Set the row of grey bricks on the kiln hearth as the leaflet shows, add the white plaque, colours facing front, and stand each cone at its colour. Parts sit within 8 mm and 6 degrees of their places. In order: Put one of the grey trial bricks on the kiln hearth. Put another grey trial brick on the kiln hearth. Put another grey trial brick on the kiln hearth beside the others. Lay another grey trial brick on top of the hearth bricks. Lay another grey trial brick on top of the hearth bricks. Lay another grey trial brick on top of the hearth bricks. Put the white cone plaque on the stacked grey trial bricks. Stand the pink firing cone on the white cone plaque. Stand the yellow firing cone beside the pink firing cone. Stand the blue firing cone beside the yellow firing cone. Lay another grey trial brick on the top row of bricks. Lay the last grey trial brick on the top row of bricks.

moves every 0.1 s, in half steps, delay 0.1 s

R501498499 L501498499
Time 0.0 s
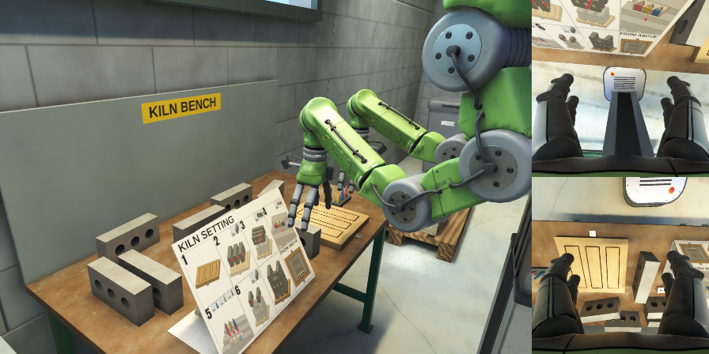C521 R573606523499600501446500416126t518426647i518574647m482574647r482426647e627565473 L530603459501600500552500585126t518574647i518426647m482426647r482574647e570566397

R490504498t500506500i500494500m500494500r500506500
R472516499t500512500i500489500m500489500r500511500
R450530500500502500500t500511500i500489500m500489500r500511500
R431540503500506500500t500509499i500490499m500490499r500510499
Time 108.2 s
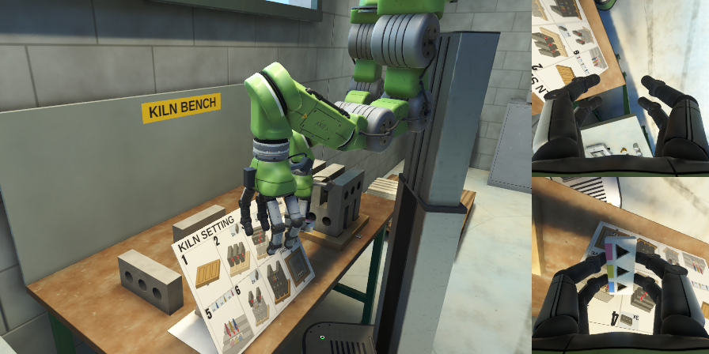C521 R523617469498600501474500404031t519477646i518525646m482524646r482477646e566555534 L503581391500600499555499416057t519536646i518463647m482464647r482536647e556542442

Rt499527488i501461481m501462481r501536482
Ri501461481m501462481r501537482
Ri501461481m501462481r501536482
Rt500527488i501461481m501462481r501537482
Ri501461481m501462481r501537482
Ri501461481m501462481r501537482 B494498493
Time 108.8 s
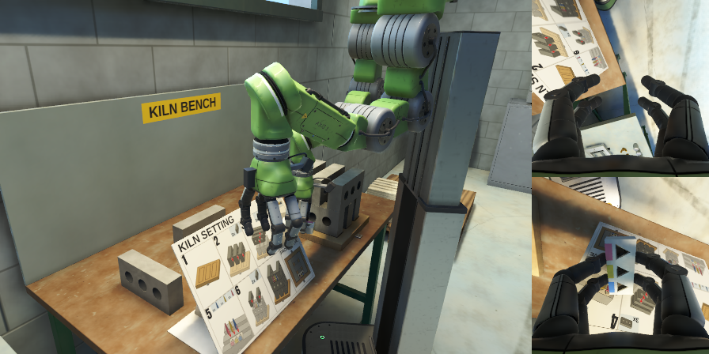C521 R523618469498600500474500403031t518477646i518525646m482524646r482477646e566556534 L503581391500600499555499416057t519536646i518463647m482464647r482536647e556542442

Ri501461481m501462481r501537482 B484494481
R505498503500500500500i501461481m501462481r501537482 B472490467
Ri501461481m501462481r501537482 B461486455
Ri501461481m501462481r501537482 B451483444
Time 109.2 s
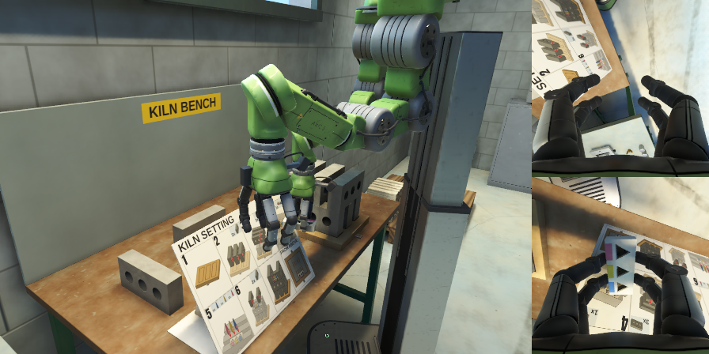C521 R528618476499600501467501405031t518477646i518525646m482524646r482477646e580556540 L502582400500600500549499413057t519536646i518463647m482464647r482536647e561542450

Ri501461481m501462481r501537482 B444482436
Ri501461481m501462481r501537482 B440481431
Ri501461481m501462481r501537482 B438480428
Ri501461481m501462481r501537482 B438480428
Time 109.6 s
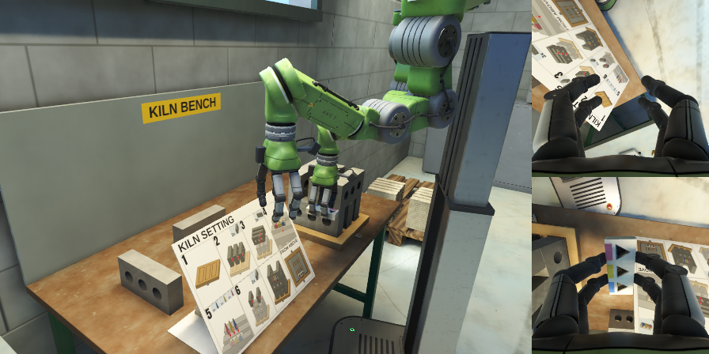C521 R547618494498600501452500412031t518477646i518525646m482524646r482477646e603556547 L509581424499600499534499406057t519536646i518463647m482464647r482536647e572542460

Ri501461481m501462481r501537482 B440482431
Ri501461481m501462481r501537482 B446483437
Ri501461481m501462481r501537482 B453484445
Ri501461481m501462481r501537482 B462487456
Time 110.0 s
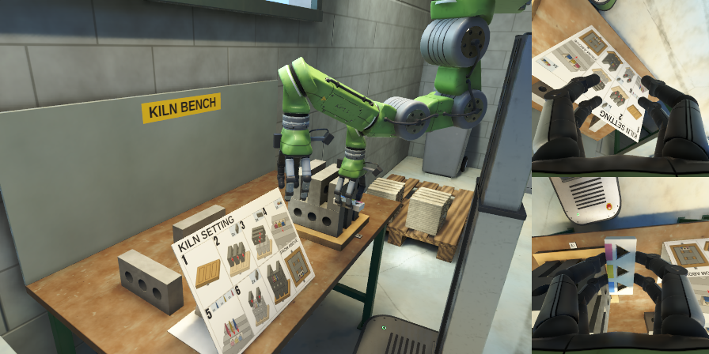C521 R570618510499600501435500424031t518477646i518525646m482524646r482477646e636555551 L519581449499600499514499401057t519536646i518463647m482464647r482536647e587542472

Ri501461481m501462481r501537482 B473491469
Ri501461481m501462481r501537482 B485495482
Ri501461481m501462481r501537482
Ri501461481m501462481r501537482
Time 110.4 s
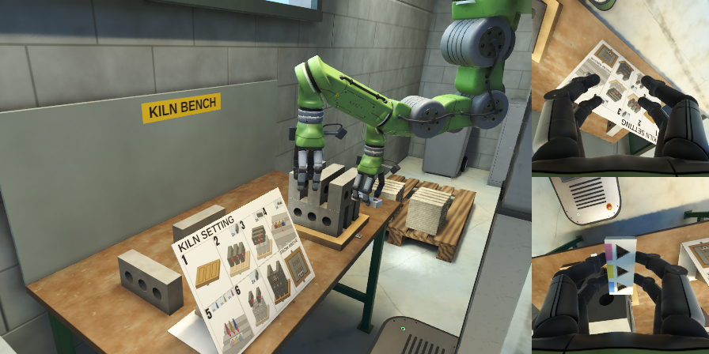C521 R584617516498600501428500431031t518477646i518525646m482524646r482477646e653556550 L527580460499600499503499400057t519536646i518463647m482464647r482536647e597542477

Ri501461481m501462481r501537482
Ri501461481m501462481r501537482
Ri501461481m501462481r501537482
Ri501461481m501462481r501537482
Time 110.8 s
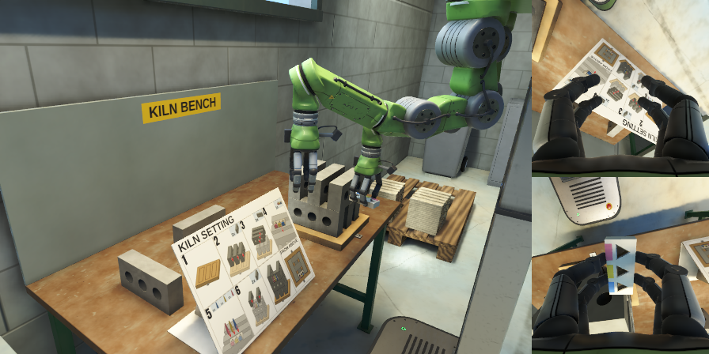C521 R582618516499600501428500431031t518477646i518525646m482524646r482477646e653556550 L524582460500600499504499400057t519536646i518463647m482464647r482536647e597542477

Ri501461481m501462481r501537482
Ri501461481m501462481r501537482
Ri501461481m501462481r501537482
Ri501461481m501462481r501537482
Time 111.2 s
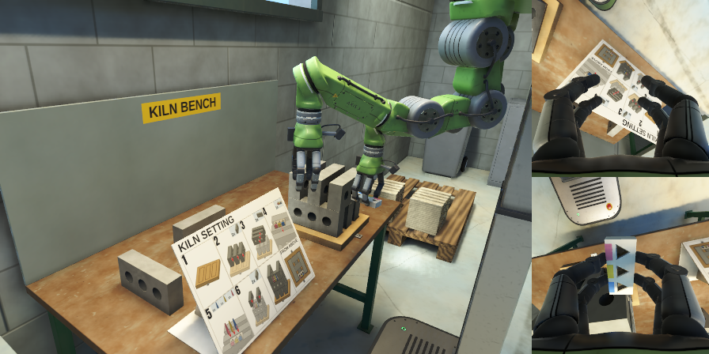C521 R583618516499600501428500431031t518477646i518525646m482524646r482477646e653555550 L526581460499600499504500400057t519536646i518463647m482464647r482536647e597542477

R501502501i501461481m501462481r501537482 L501502501
R504508501i501461481m501462481r501537482e500510500 L506506500e500510500
R506514500i501461481m501462481r501537482e500518500 L507512501e500518500
R506512500i501461481m501462481r501537482e499516499 L506512500
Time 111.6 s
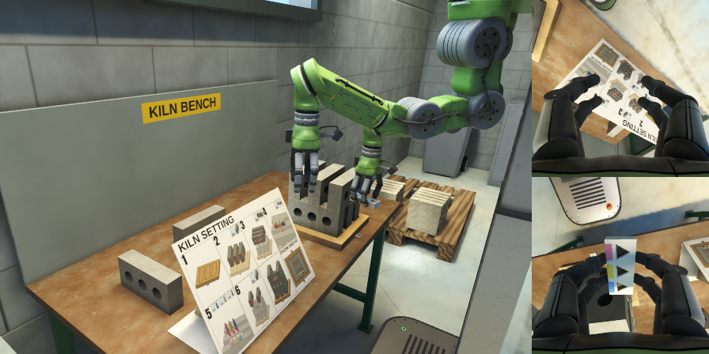C521 R582619516499600501428500431031t518477646i518525646m482524646r482477646e653556550 L525582460499600499503499400057t519536646i518463647m482464647r482536647e597543477

Ri501461481m501462481r501537482
Ri501461481m501462481r501537482
Ri501461481m501462481r501537482 L501498501
Ri501461481m501462481r501537482
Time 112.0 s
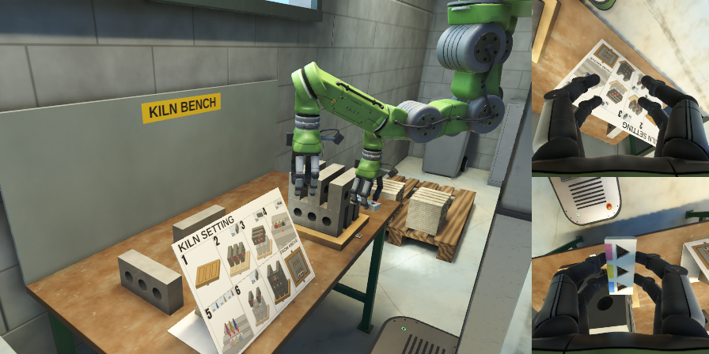C521 R583621516499600501428500431031t518477646i518525646m482524646r482477646e653558550 L525584460499600499504499400057t519536646i518463647m482464647r482536647e597545477

Ri501461481m501462481r501537482
R503488503500506500500i501461481m501462481r501537482
R502468507500516500500i501461481m501462481r501537482
R502450521500534500500i501461481m501462481r501537482
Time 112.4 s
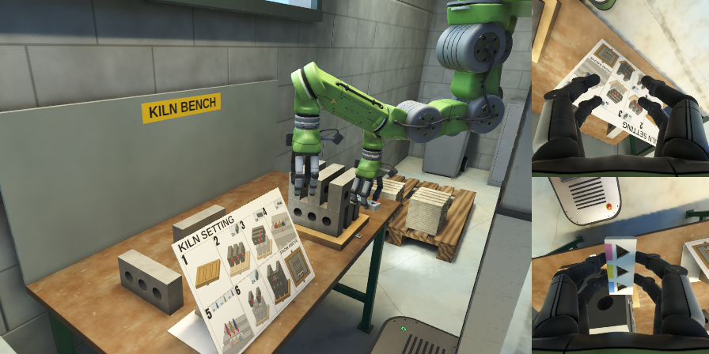C521 R583619516499600502426500433031t518477646i518525646m482524646r482477646e653557550 L525584460499600499504499400057t519536646i518463647m482464647r482536647e597545477

R501438542500554500500i501461481m501462481r501537482
R501440558499568499500i501461481m501462481r501537482
R497452565499574499500i501461481m501462481r501537482
R492468570500576497500i501461481m501462481r501537482
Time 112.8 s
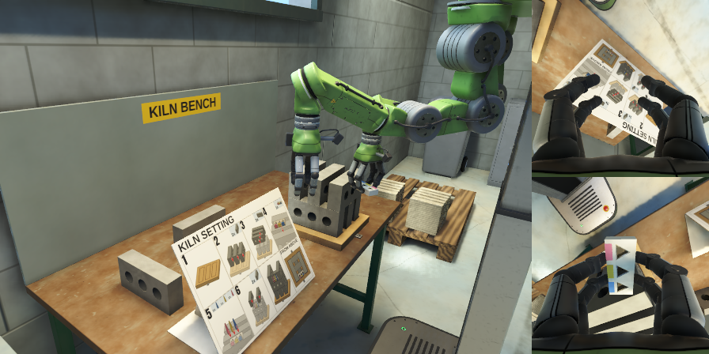C521 R582607526499600501405500469031t518477646i518525646m482524646r482477646e655551554 L525584460499600500504500400057t519536646i518463647m482464647r482536647e596545477

R488480574501576499500i501461481m501462481r501537482
R484488576501574499500i501461481m501462481r501537482
R481496578500574500500i501461481m501462481r501537482e489504520 Le500498500
R484502573500564500500i501461481m501462481r501537482e489510517
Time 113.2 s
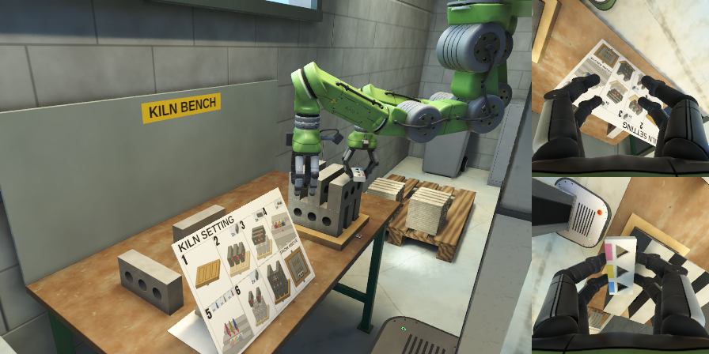C521 R579603540501600500402501517031t518477646i518525646m482524646r482477646e655548558 L525584460499600499504500400057t519536646i518463647m482464647r482536647e596545477

R489504564501550499500i501461481m501462481r501537482e491504516
R493502546501532499500i501461481m501462481r501537482
R497502527501518501500i501461481m501462481r501537482
R499500516501510501500i501461481m501462481r501537482
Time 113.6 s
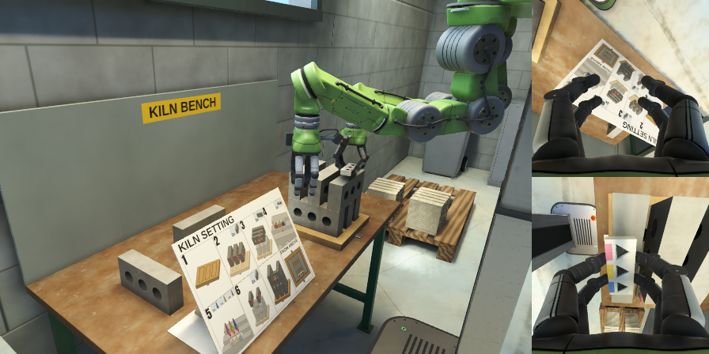C521 R576604554502600500415502553031t518477646i518525646m482524646r482477646e653549561 L525584460499600499504499400057t519536646i518463647m482464647r482536647e597545477

Ri501461481m501462481r501537482
R502498504i501461481m501462481r501537482
R503500503501500501500i501461481m501462481r501537482
Ri501461481m501462481r501537482
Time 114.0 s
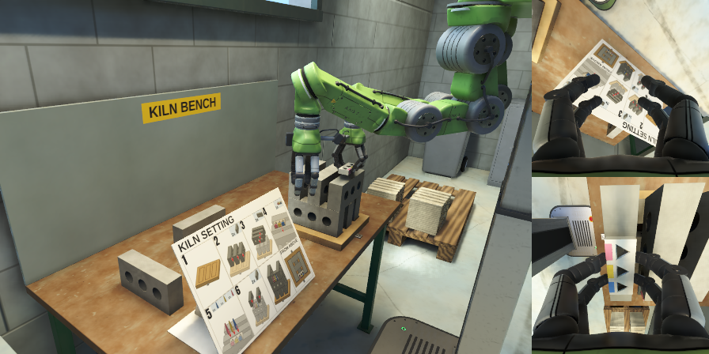C521 R576605556502600500418502557031t518477646i518525646m482524646r482477646e652549562 L525584460499600499504500400057t519536646i518463647m482464647r482536647e597545477

Ri501461481m501462481r501537482
Ri501461481m501462481r501537482
R503504500i501461481m501462481r501537482
R504514498i501461481m501462481r501537482
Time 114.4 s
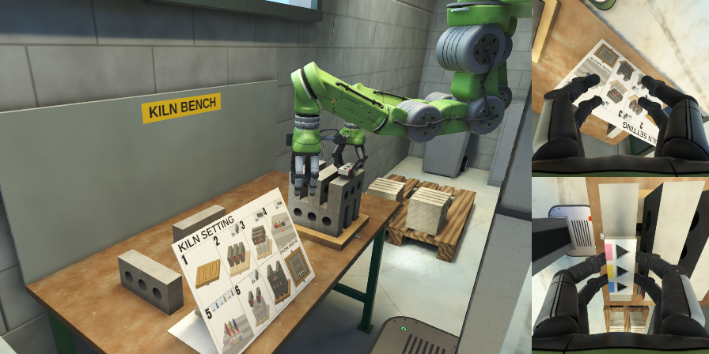C521 R576605556502600501418501557031t518477646i518525646m482524646r482477646e653549562 L525584460499600499504499400057t519536646i518463647m482464647r482536647e597545477

R506520500499500501500i501461481m501462481r501537482
R504518501i501461481m501462481r501537482
R504512501i501461481m501462481r501537482
R503506500i501461481m501462481r501537482
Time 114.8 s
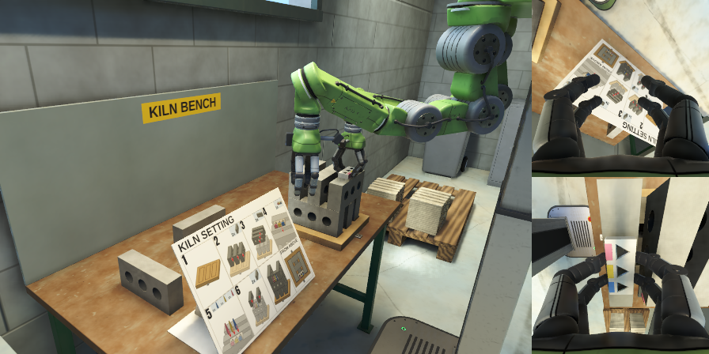C521 R576609556501600500418501557031t518477646i518525646m482524646r482477646e653551562 L525584460499600499504499400057t519536646i518463647m482464647r482536647e597545477

R504502498i501461481m501462481r501537482
Ri501461481m501462481r501537482
Ri501461481m501462481r501537482
Ri501461481m501462481r501537482
Ri501461481m501462481r501537482
Rt500514495i501479493m501479493r501520493
Rt500499500i500499500m500499500r500501500
Ri500501500m500501500r500499500
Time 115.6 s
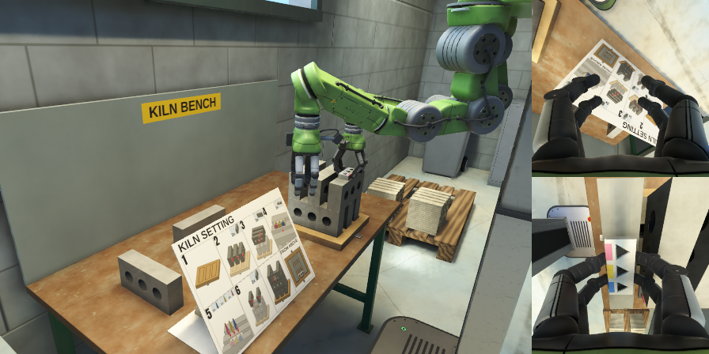C521 R576609556501600500418501557033t518476646i518525646m482525646r482476646e654551562 L525584460499600499504499400057t519536646i518463647m482464647r482536647e597545477

Rt500499500i500501500m500501500r500499500
Rt500499500i500501500m500501500r500499500
Rt500498500i500502500m500502500r500498500
Rt500491500i500509500m500509500r500491500
Rt500490500i500510500m500511500r500490500
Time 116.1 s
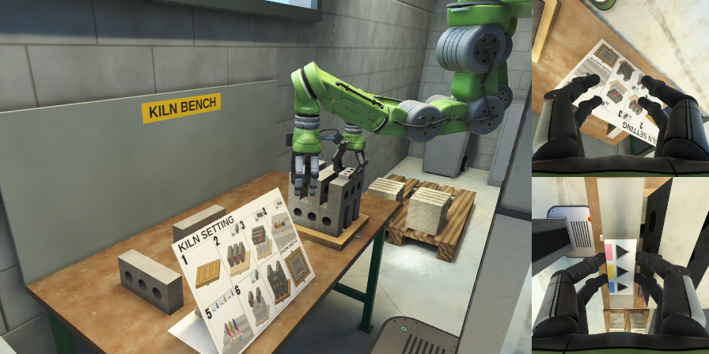C521 R576610556501600500418501557042t518472646i518530647m482529646r482472647e654552562 L525584460499600499504499400057t519536646i518463647m482464647r482536647e597545477

Ri500507500m500507500
hold
hold
hold
R501488501
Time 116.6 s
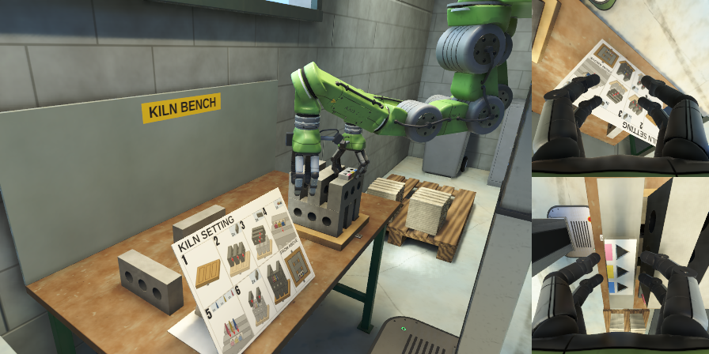C521 R576610556501600500418501557056t518464646i518536647m482536646r482464646e654552562 L525584460499600499504499400057t519536646i518463647m482464647r482536647e597545477

R503468503
R506456514
R514458535
R521472563
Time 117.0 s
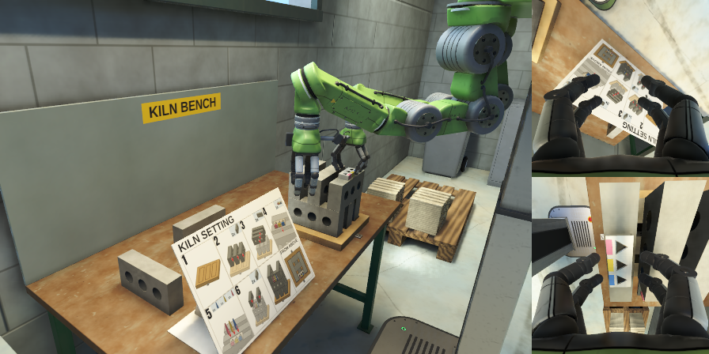C521 R576604557501600500418501557056t518464646i518536647m482536646r482464646e654549562 L525584460499600499504499400057t519536646i518463647m482464647r482536647e597545477

R527488588
R530502602
R535512604
R533522602
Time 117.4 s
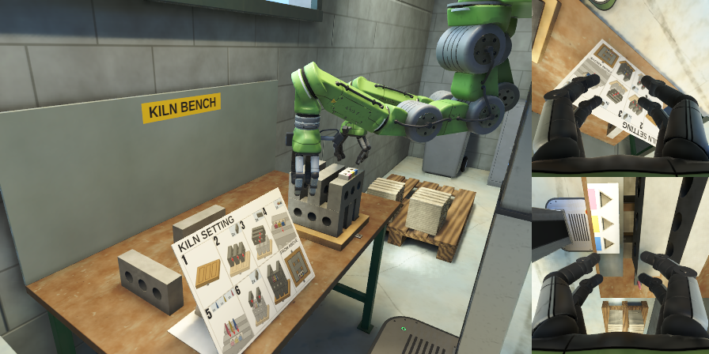C521 R581601574501600499418501557056t518464646i518536647m482536646r482464646e658548566 L525584460499600500504500400057t519536646i518463647m482464647r482536647e597545477

R530536597
R526548593503502500500
R526560590
R526568587
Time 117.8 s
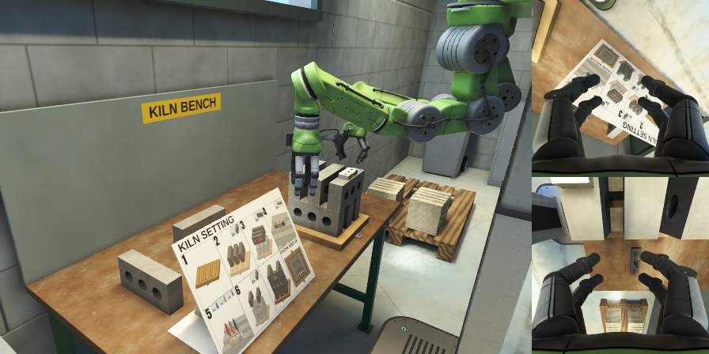C521 R588610597501600500418501558056t518464646i518536647m482536646r482464646e660554572 L525584460499600500504500400057t519536646i518463647m482464647r482536647e597545477

R527572583
R524574580
R522574578
R520574579
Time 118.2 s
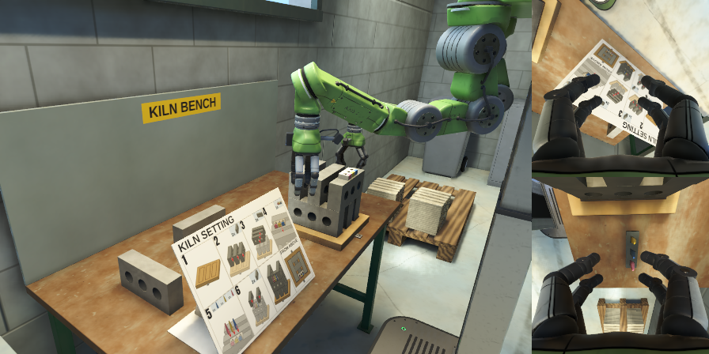C521 R592626615501600499418502558056t518464646i518536647m482536646r482464646e659560577 L525584460499600499504500400057t519536646i518463647m482464647r482536647e597545477

R520574579504500501500
R518568572
R515558558
R511542541
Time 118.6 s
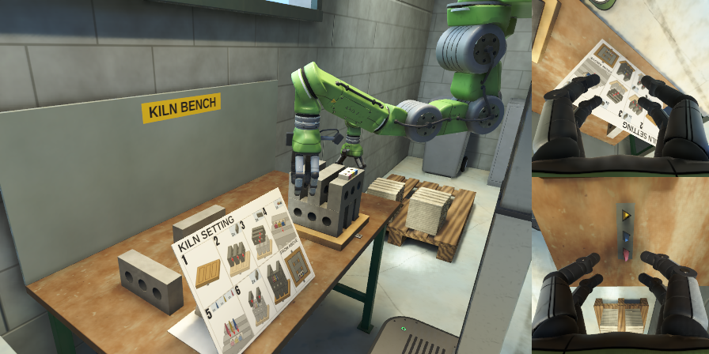C521 R596641631502600500418501558056t518464646i518536647m482536646r482464646e656564584 L525584460499600499504499400057t519536646i518463647m482464647r482536647e597545477

R509528525
R506514514
R503508506
R500504503
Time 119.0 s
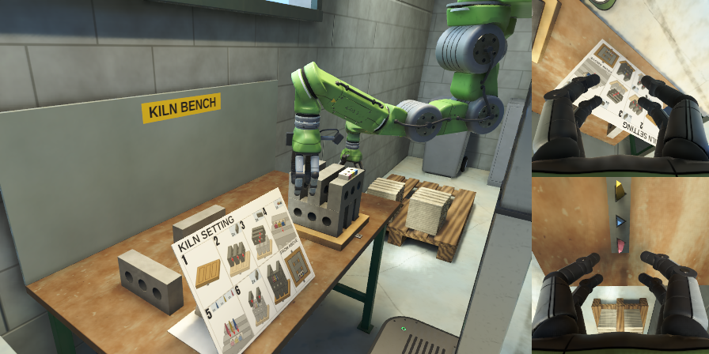C521 R598646636501600501418500558056t518464646i518536647m482536646r482464646e655564587 L525584460499600499504499400057t519536646i518463647m482464647r482536647e597545477

hold
hold
hold
Rt500505500i500494500m500495500r500505500
Rt500511500i500489500m500489500r500511500
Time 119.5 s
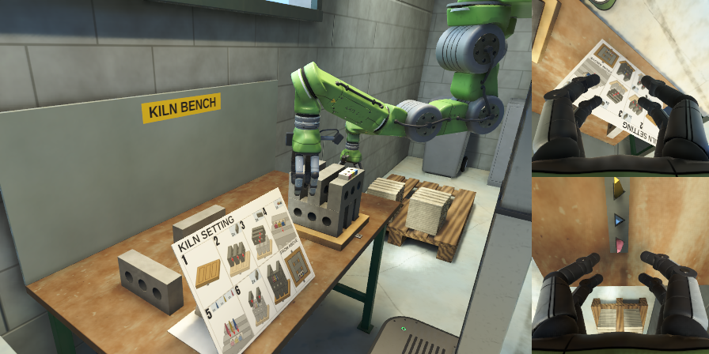C521 R597647636501600501418500558056t518464646i518536647m482536646r482464646e655565587 L525584460499600499504499400057t519536646i518463647m482464647r482536647e597545477

Rt500512500i500488500m500488500r500512500
Rt500510500i500489500m500489500r500511500
Rt500508498i500487497m500488497r500513497
Rt500501500i500499500m500499500r500501500
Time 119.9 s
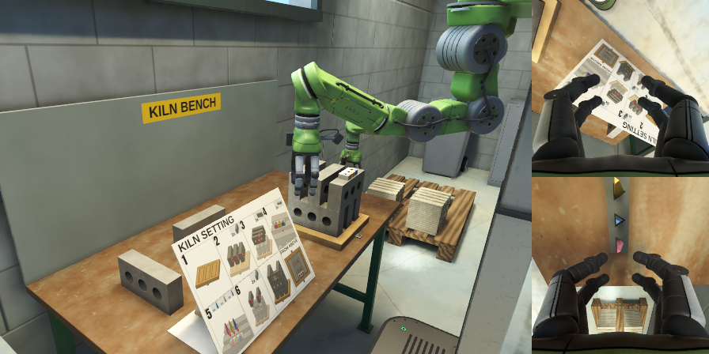C521 R597647636501600501418500558032t518477646i518524647m482524646r482476647e655565587 L525584460499600499504499400057t519536646i518463647m482464647r482536647e597545477

Rt500503499i500496499m500496499r500504499
Rt500514495i500481493m500481493r500519493
Rt500500501i500501501m500500501r500499501
hold
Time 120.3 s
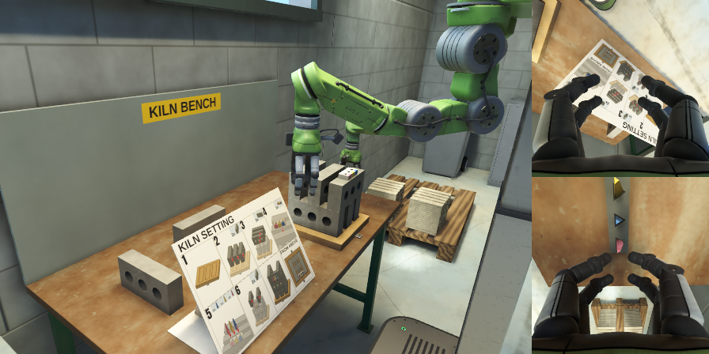C521 R597647636501600501418500558007t518488643i518510643m482510642r482490643e655565587 L525584460499600499504499400057t519536646i518463647m482464647r482536647e597545477

Ri500511504r500489504
hold
hold
hold
